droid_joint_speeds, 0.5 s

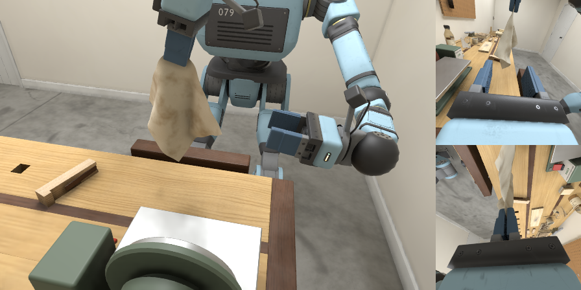R joints 107 -3 -104 40 101 -104 129, 764 -45 1174, 0 -26 -97, 100 0 0, 2. L joints 54 19 -33 60 132 -72 101, 764 132 1060, 0 -99 14, -100 0 0, 56. Torso joints 267. Camera 1216 106 1322, -81 -14 -57, -19 98 4

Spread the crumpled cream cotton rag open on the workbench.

[0.00, 0.00, 0.00, 0.00, 0.00, 0.00, 0.00, 1.00, 0.00, 0.00, 0.00, 0.00, 0.00, 0.00, 0.00, 0.40, 0.000]
